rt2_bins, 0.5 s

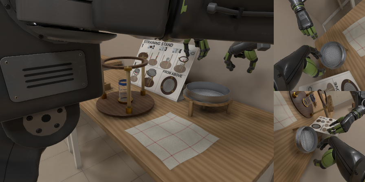R 655 -107 223, 47 8 -88, -14 99 1, 43, tips 15 18 124, 24 76 125, 6 76 125, -10 40 67, -21 40 59. L 635 89 243, 19 11 -98, -21 97 7, 43, tips 15 -18 125, 24 -75 126, 6 -76 126, -10 -40 66, -21 -39 60. Base. Camera -21 -415 395, 53 76 -38, 82 -57 -1

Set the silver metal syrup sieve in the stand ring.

0 146 152 80 126 124 139 141 128 128 128 128 128 128 128 128 128 128 128 128 128 128 128 131 140 65 128 128 127 140 128 128 128 128 128 128 128 128 128 128 128 128 128 128 128 128 128 128
